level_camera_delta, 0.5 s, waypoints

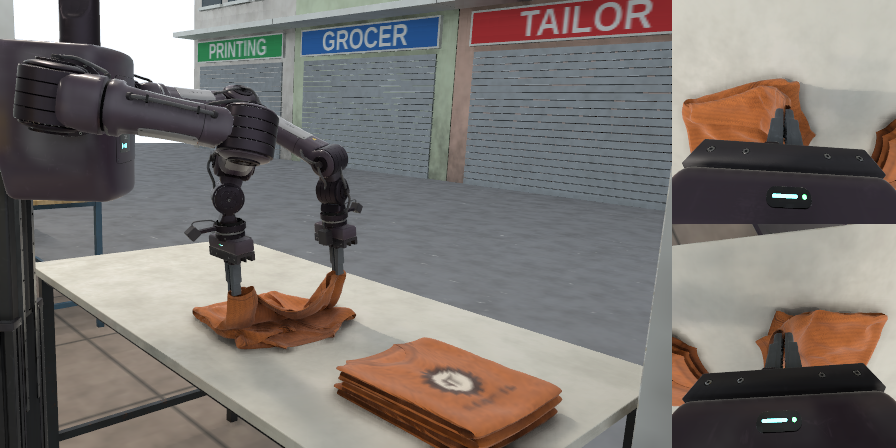R -207 386 1290, 8 99 7, -67 0 74, 3. L 22 386 1505, 11 99 10, 67 0 -74, 2. Base. Camera 524, 1 18 98, 100 -5 0

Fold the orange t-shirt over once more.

R500500500500500500497 L501500499499500501498 B500500500
